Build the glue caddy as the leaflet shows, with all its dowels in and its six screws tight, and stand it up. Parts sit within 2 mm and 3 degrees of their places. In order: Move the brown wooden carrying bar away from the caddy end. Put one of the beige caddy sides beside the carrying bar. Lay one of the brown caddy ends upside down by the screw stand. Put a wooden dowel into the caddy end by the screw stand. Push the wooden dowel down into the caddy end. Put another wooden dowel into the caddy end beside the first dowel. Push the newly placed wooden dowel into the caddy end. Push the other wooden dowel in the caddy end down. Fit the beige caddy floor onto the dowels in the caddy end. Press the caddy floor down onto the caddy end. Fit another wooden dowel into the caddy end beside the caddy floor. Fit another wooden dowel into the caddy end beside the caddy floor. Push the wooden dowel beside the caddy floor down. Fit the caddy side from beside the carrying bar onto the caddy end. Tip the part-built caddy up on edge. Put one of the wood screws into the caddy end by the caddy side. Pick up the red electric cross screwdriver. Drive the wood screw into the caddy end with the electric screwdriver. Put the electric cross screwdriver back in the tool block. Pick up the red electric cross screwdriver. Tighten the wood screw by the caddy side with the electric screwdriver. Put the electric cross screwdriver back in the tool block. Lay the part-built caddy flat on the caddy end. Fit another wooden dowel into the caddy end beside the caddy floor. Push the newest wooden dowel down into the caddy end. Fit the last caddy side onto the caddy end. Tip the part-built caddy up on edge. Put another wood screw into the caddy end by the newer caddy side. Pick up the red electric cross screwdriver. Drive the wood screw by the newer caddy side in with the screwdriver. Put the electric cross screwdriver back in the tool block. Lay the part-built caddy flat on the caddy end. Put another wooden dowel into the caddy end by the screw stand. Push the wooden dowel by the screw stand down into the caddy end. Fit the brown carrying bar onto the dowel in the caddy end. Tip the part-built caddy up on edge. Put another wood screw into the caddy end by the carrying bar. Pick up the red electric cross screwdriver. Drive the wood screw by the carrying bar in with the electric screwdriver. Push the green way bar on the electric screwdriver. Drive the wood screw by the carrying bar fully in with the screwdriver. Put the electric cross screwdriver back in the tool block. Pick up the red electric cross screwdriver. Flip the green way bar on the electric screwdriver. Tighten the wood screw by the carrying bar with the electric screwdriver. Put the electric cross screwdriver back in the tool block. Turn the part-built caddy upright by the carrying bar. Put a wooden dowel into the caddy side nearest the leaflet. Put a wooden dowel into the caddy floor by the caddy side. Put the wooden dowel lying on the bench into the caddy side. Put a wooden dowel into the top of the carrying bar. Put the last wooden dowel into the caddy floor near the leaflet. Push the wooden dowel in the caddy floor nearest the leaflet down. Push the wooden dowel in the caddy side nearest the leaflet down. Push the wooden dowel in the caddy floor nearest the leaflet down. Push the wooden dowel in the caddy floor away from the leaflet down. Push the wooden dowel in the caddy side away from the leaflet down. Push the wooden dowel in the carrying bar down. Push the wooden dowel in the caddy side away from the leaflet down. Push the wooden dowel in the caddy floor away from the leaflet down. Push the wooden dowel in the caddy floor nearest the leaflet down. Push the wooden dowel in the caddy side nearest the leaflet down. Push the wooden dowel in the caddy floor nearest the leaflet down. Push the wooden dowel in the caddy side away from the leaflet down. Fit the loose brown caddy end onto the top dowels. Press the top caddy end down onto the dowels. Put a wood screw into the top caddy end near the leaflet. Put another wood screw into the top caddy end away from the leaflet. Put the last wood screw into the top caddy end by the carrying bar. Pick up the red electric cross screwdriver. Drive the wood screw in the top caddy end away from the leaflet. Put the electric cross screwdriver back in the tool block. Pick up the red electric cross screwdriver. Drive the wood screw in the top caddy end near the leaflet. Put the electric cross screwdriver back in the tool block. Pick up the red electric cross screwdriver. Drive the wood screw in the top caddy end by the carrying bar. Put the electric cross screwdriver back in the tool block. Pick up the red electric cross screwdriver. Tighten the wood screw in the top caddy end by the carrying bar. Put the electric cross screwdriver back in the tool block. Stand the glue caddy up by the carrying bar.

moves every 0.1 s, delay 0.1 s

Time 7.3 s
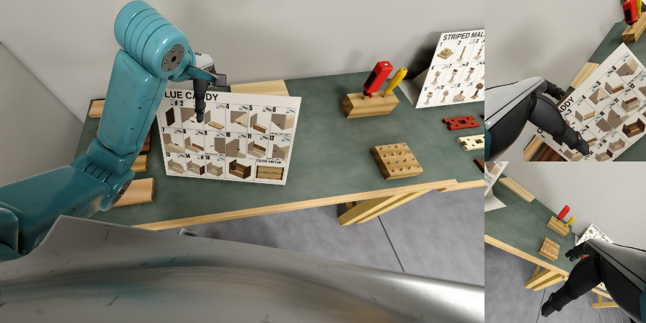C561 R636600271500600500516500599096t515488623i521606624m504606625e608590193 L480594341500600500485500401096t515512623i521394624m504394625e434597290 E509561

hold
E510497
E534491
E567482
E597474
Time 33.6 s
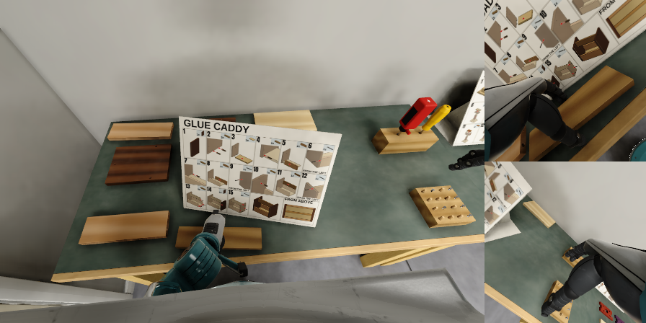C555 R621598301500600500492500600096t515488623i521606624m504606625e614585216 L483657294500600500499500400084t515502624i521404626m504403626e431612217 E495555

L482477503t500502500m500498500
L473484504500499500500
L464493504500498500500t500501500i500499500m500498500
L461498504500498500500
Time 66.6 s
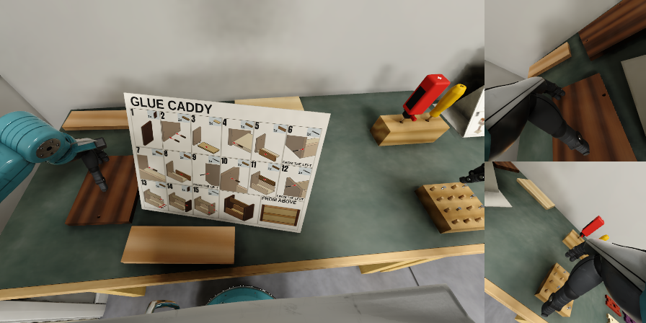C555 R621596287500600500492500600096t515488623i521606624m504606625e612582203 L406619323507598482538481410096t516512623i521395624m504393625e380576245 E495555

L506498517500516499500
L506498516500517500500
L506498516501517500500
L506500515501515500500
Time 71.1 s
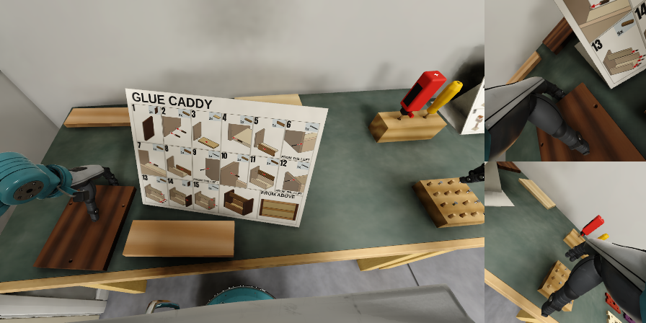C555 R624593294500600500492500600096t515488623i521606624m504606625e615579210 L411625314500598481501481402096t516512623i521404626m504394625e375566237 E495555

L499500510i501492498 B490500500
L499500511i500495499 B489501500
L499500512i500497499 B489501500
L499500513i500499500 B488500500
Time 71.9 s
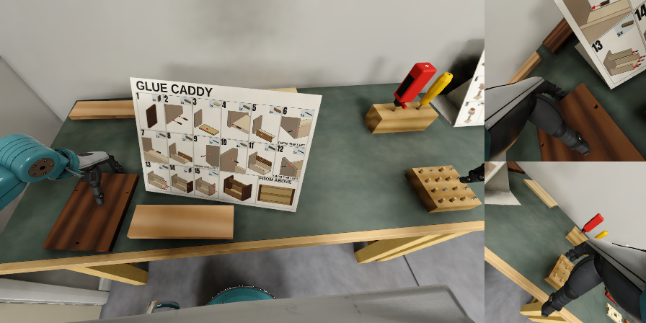C555 R623597291500600500491500600096t515488623i521606624m504606625e615583206 L409629320501598481502481402096t516512623i521394624m504394625e379575239 E495555

L500500516 B485500500
L499499516 B485500500
L498500516 B484500500
L499500517 B484501500
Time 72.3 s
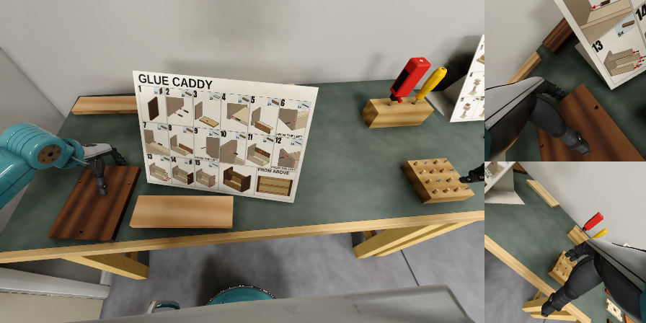C555 R624597290500600500492500600096t515488623i521606624m504606625e614583205 L410629328501598481501481402096t516512623i521394624m504394625e382578246 E495555

L499500517 B484501500
L499500517 B483500500
L499500518 B483500500
L499499518 B483500500
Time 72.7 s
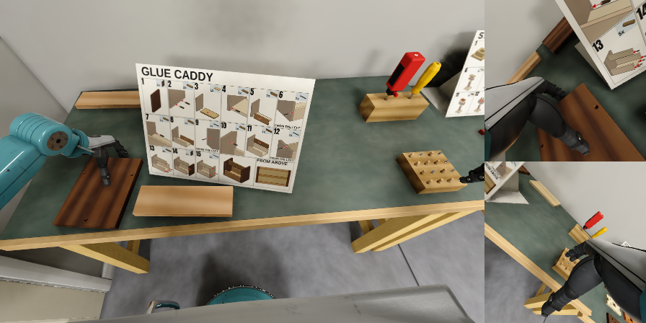C555 R623597292500600500492500600096t515488623i521606624m504606625e614583208 L409629337501598481502480402096t516512623i521394624m504394625e385579254 E495555

L498500518 B483500500
L498500518 B484500500
L499500517 B484500500
L499500517 B483500500
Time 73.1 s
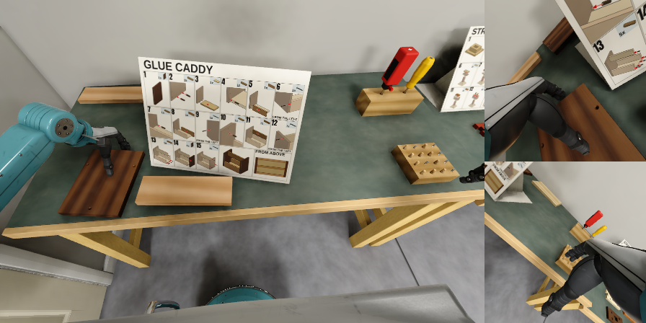C555 R619599290500600500491500600096t515488623i521606624m504606625e610585205 L403631341501598481503481402096t516512623i521394624m504394625e385581256 E495555

L499500517 B483501500
L499500516 B484501500
L499500517 B485500500
L499500517 B485500500
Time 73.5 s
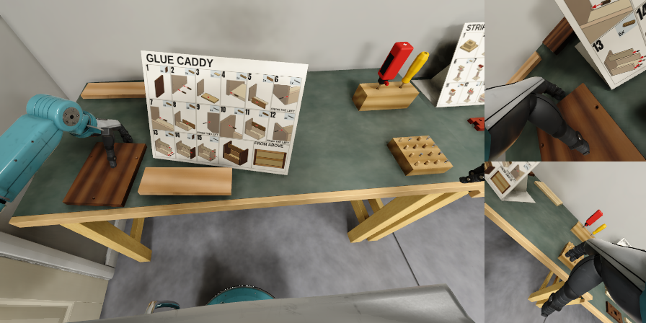C555 R621596292500600500492500600096t515488623i521606624m504606625e612582208 L405628351501598481502481402096t516512623i521394624m504394625e390578266 E495555

L500500515 B485500500
L499500514 B486500500
L499500514 B487500500
L499500514 B487500500
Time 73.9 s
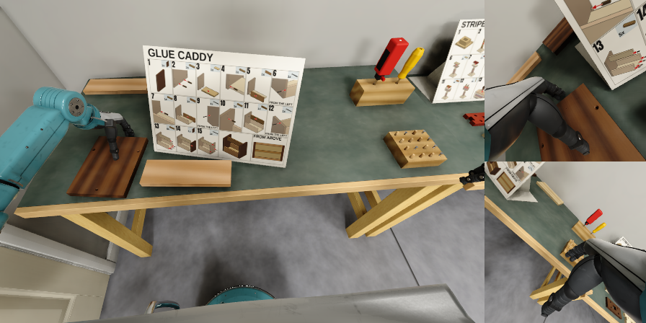C555 R622596293500600500492500600096t515488623i521606624m504606625e612581209 L406627360501598481501481402096t516512623i521394624m504394625e395576274 E495555

L499499514 B488500500
L499499512 B489500500
L499500511 B489500500
L499501511 B490501500
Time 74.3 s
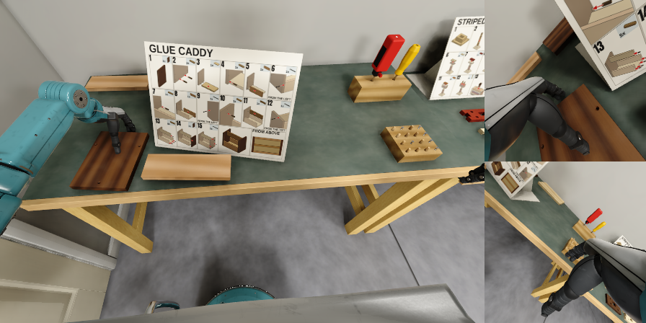C555 R625598294500600500492500600096t515488623i521606624m504606625e616584210 L409629368501598481501481402096t516512623i521394624m504394625e404575281 E495555

L499500510 B491501500
L500500509 B491500500
L500500508 B492500500
L500499507 B494500500
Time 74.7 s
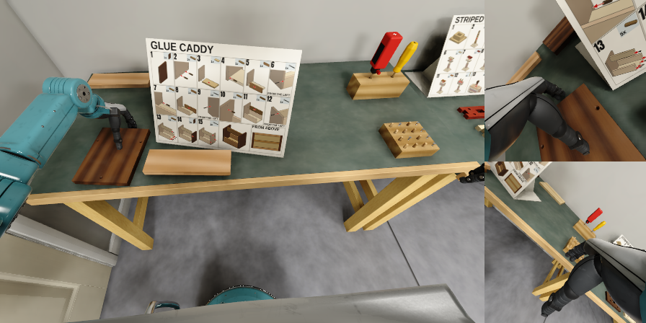C555 R619595290500600500491500600096t515488623i521606624m504606625e610581205 L402626365501598481502481402096t516512623i521394624m504394625e401570279 E495555

L499500506 B495500500
L500501505 B495500500
L500500503 B496500500
L499500502 B497500500
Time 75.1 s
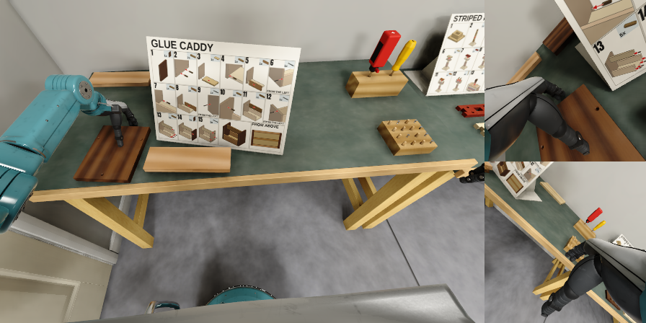C554 R619597287500600500491500600096t515488623i521606624m504606625e610582203 L401628365501598481502481402096t516512623i521394624m504394625e403570279 E495555

hold
L500500502
hold
hold
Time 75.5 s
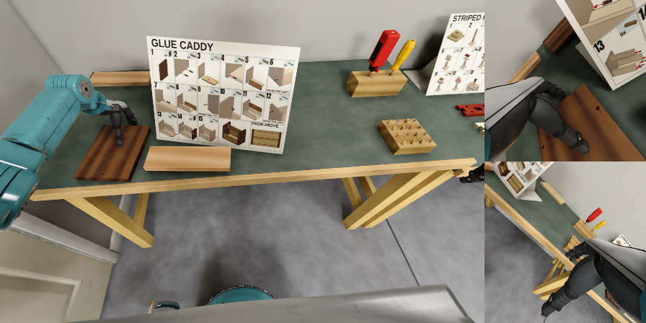C554 R619597288500600500491500600096t515488623i521606624m504606625e610582204 L401628366501598481502481402096t516512623i521394624m504394625e404569280 E495555

hold
L496500498500501500500
L493500496500503500500
L490500494500504500500
L489500491500504500500
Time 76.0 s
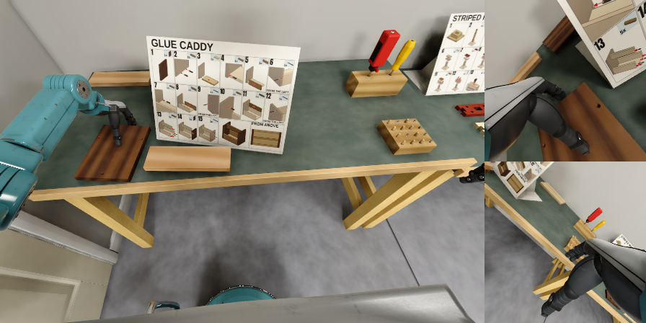C554 R619597288500600500491500600096t515488623i521606624m504606625e610582203 L399628365500598481499481402096t516512623i521394624m504394625e402570279 E495555

L493500487
L497500483500501500500
L499501481
L499501481
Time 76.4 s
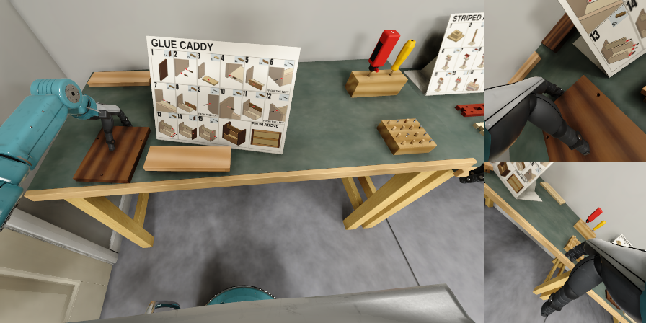C554 R619597288500600500491500600096t515488623i521606624m504606625e610582203 L397628359499598481496481402096t516512623i521393624m504393625e395573272 E495555

L499501481
L498502481i500502501
L498501482
L499500482i500503501
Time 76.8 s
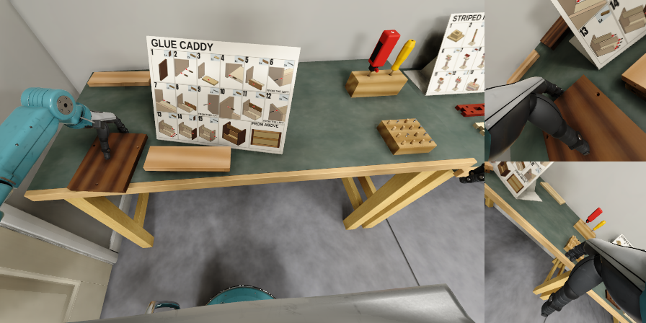C554 R619597288500600500491500600096t515488623i521606624m504606625e610582203 L396628351499598482496482402096t516512623i521393624m504393625e390576264 E495555

L500500483
L499500484i500503501
L499500483
L499500483i500503501m500502500
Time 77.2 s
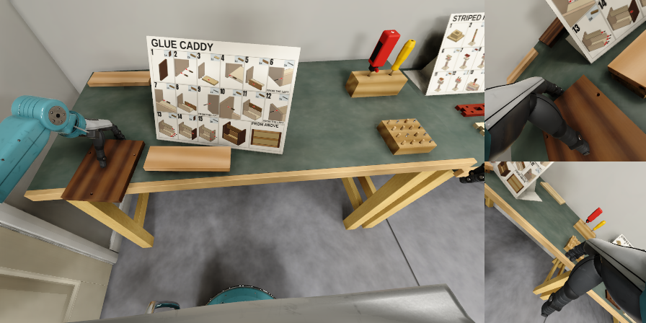C554 R619597288500600500491500600096t515488623i521606624m504606625e610582203 L396628345499598481496481402096t516512623i521394624m504393625e386577259 E495555

L499500486
L500500489
L501500491
L500500493
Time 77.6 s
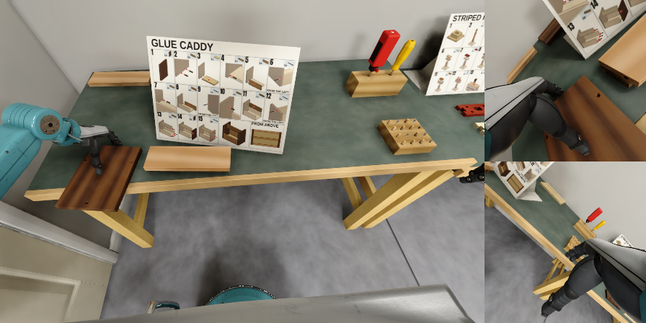C554 R619597288500600500491500600096t515488623i521606624m504606625e610582203 L396628339499598481496481402096t516512623i521394624m504394625e383578253 E495555

hold
hold
Lm500501501
hold
L500499499m500500501
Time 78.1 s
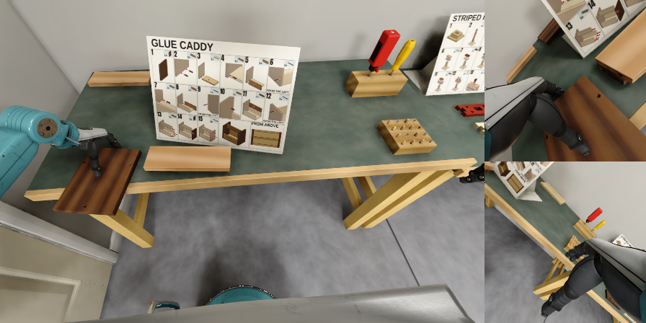C554 R619597288500600500491500600096t515488623i521606624m504606625e610582203 L396628337499598481496481402096t516512623i521395624m504394626e382578252 E495555

L501492500i500501500
L500483500t500499501i500503501m500502500
L499479494505500500500i500502500
L498481485509499500500t500498501i500502501m500502499
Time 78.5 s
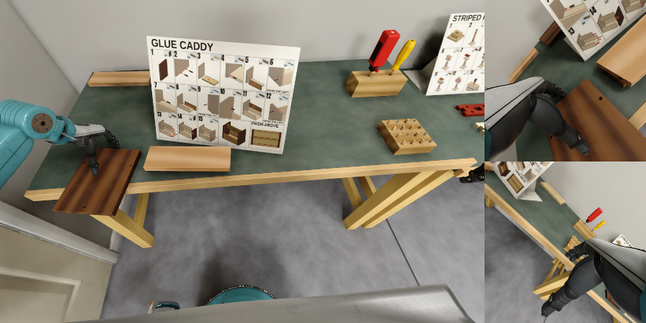C554 R619597288500600500491500600096t515488623i521606624m504606625e610582203 L396623337499598482496482402096t516512623i521397625m504395626e381577252 E495555

L499487476513498500500t500495501i500503501m500500499
L501493472515498499500t500489503i500509502m500502500
L502496469516499499500t499498500i500502500m500504500e478481450
L500496469516499500500t499491502i500504501e480475452
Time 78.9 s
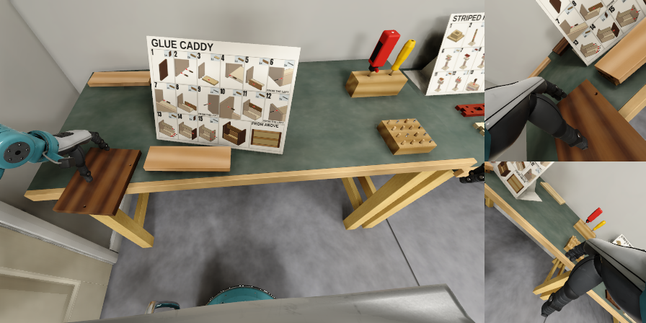C554 R619597288500600500491500600096t515488623i521606624m504606625e610582204 L396618326499600505499505400088t516504625i521404626m504398625e371571230 E495555

L500496470515499500500t499502499i500498499m500501500e485472457
L500496472514499499500t500499500i500501500m500501500e488469464
L501498474513499499500t500506499i500496499e493476468
L504500475513499499500t500499499i500501499m500505500e501494466
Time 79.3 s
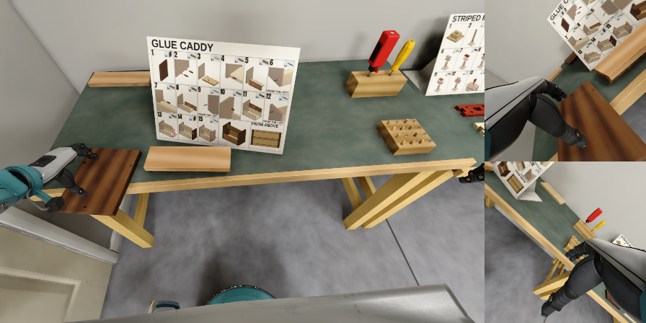C554 R619597288500600500491500600096t515488623i521606624m504606625e610583204 L396616316499597525500525403087t515503625i521403626m504400625e366562217 E495555

L502501477513499500500t500492501i500505501m500503500
L500504479514498501500t500502499i500499500m500501500
L499506481515497501500t500500499i500502499m500504500
L499509481515497501500t500500499i500501499
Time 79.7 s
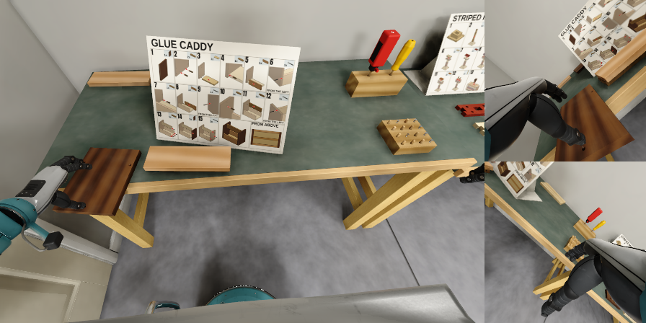C554 R619597288500600500491500600096t515488623i521606624m504606625e610582203 L397616307499589545502545411084t515502625i521403626m504403625e371566200 E495555

L499510481516497501500t500497500i500503500m500505500
L499509482516497502500t500498500m500501500
L499508482516497502500t500491501i500507501m500503500
L500508483516498501500t500498500i500502500
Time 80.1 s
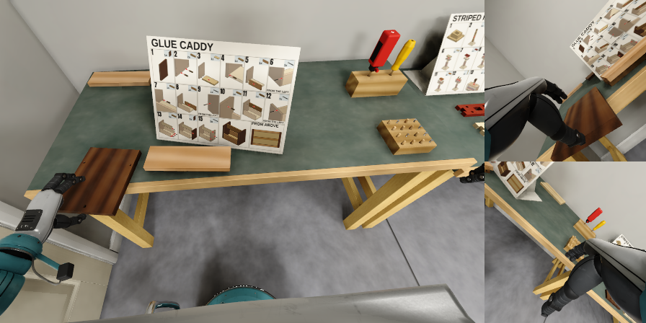C554 R619597288500600500491500600096t515488623i521606624m504606625e610582204 L396619299494574566504567426076t515498625i521408626m504408625e399586179 E495555

L501508483516498501500t500497499i500502499m500504500
L501508483516497501500t500499499i500501499
L501509483516497501500t500497500i500503500m500503500
L501509484516498501500t500492500i500505500m500504500
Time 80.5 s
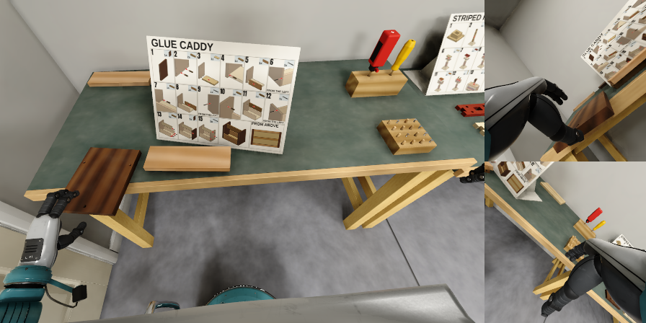C554 R619597288500600500491500600096t515488623i521606624m504606625e610582204 L396622292490557582505582444068t515495624i521411625m504412625e426596176 E495555

L501509484516498501500t500499500i500501500m500501500e541514514
L501509485516498501500t500496500i500502500m500502500e531512516
L500509488516498501500t500490500i500507500m500505500e516510516
L499511495516499502500t500499500i500501500m500501500e501511519
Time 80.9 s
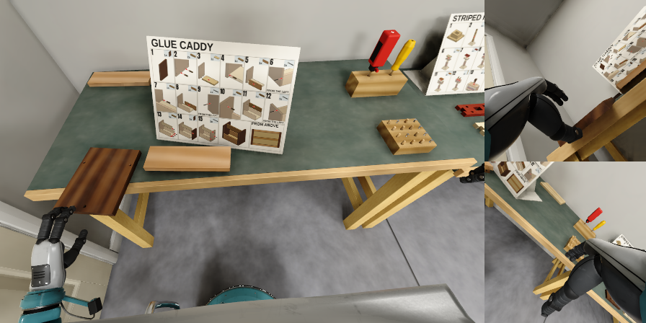C554 R619597288500600500491500600096t515488623i521606624m504606625e610582203 L397625286486535593505594465058t515488624i521416625m504415625e439601182 E495555

L499513502516500502500i500501500m500501500e492513524
L500514506516500502500e486514528
L499514506515500502500t500501500i500501500m500501500e483512529
L499512505513500502500e483509526
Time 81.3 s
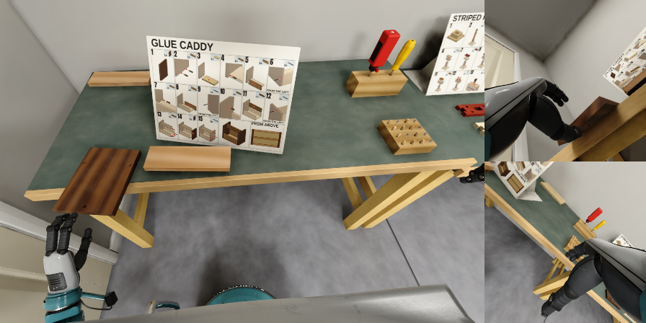C554 R619597288500600500491500600096t515488623i521606624m504606625e610582203 L396630287485514598502599486058t515490624i521416625m504416625e436605190 E495555

L499508504510500502500e485506522
L500506503506500501500e491504516
L501504502504500500500e496502511
hold
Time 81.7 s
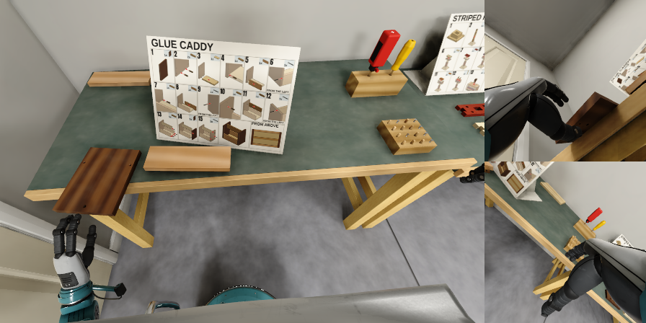C554 R619597288500600500491500600096t515488623i521606624m504606625e610582203 L396633289485501599500600499058t515489624i521417625m504417625e430608200 E495555

hold
L499500504
L499501509
L498501513t500495500i500503500m500502500
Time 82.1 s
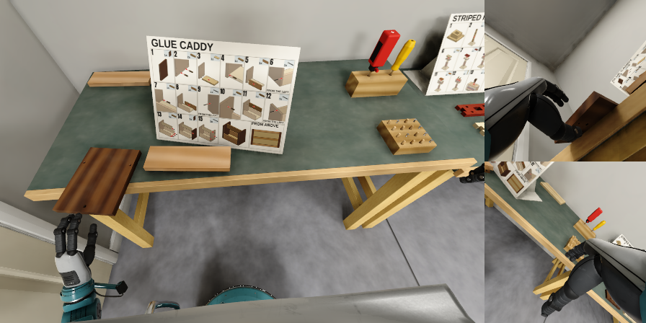C554 R619597288500600500491500600096t515488623i521606624m504606625e610582204 L396633290485500599500600500058t515489624i521417625m504417625e429609202 E495555

L497501515t500499500i500501500
L497501517t500495500i500504500m500502500
L497501518t500501500i500501500
L497500518t500501500
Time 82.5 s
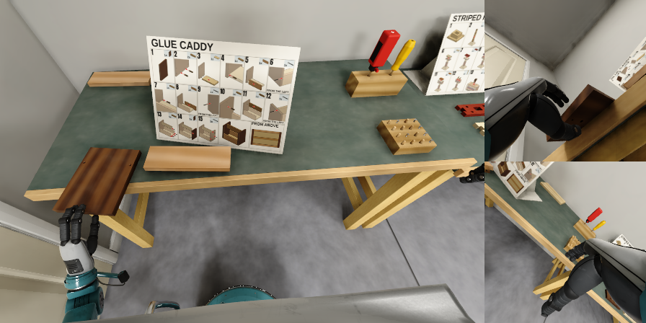C554 R619597288500600500491500600096t515488623i521606624m504606625e610582204 L395633298485500599500600501051t515486624i521420626m504419625e427610209 E495555

L497499517499500500500t500501500
L498500517
L498501516
L498501513
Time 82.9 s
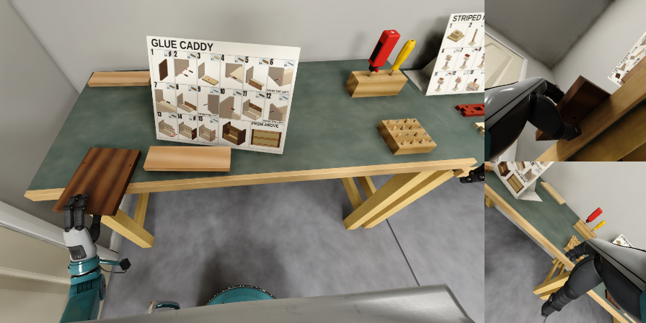C554 R619597288500600500491500600096t515488623i521606624m504606625e610582204 L394633304485500599500600500053t515487624i521420625m504419625e426610213 E495555

L499499510
L500499508
L500500506
hold
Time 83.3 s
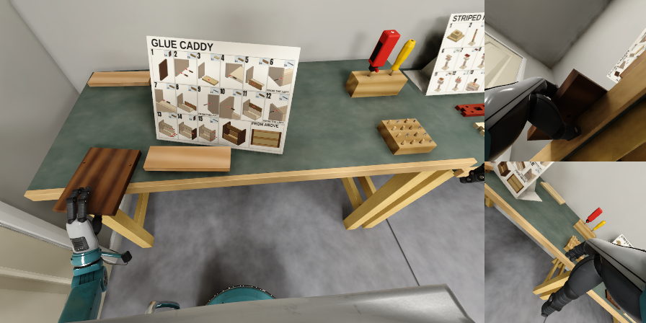C554 R619597288500600500491500600096t515488623i521606624m504606625e610582204 L393633309485500599500600500053t515487624i521420625m504419625e425611218 E495555

L500500501
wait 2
Lt500495500i500505500m500505500
hold
Lt500495500i500505500m500505500
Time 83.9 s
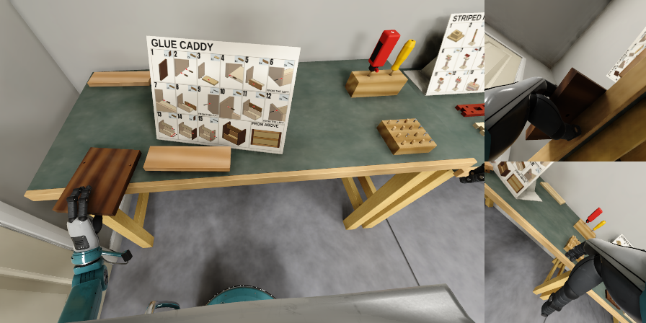C554 R619597288500600500491500600096t515488623i521606624m504606625e610582203 L393633309485500599500600500051t515486624i521421626m504420625e425611218 E495555

Lt500496500i500505500m500505500
Lt500496500i500505500m500505500
Lt500496500i500506500m500505500
Lt500496500i500506500m500505500
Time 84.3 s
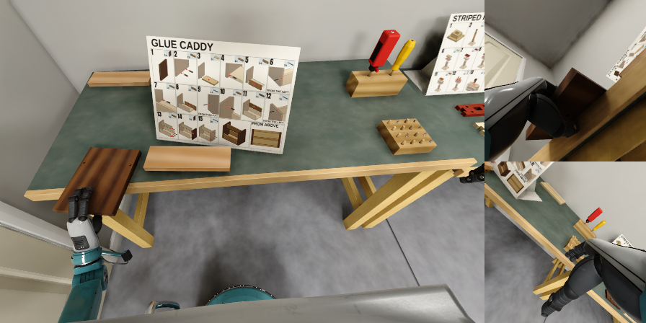C554 R619597288500600500491500600096t515488623i521606624m504606625e610582203 L393633309485500599500600500038t515480625i521428626m504427625e425611218 E495555

Lt500496500i500506500m500505500
Lt500495500i500506500m500505500
Lt500495500i500506500m500505500
Lt500495500i500506500m500505500
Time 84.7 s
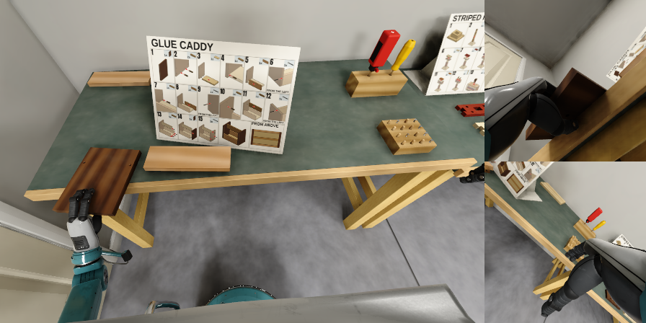C554 R619597288500600500491500600096t515488623i521606624m504606625e610582204 L393633309485500599500600500026t515476625i521435626m504433625e425611218 E495555

Lt500495500i500501500m500505500
Lt500495500i500500499m500501500
Lt500495500
Lt500495499
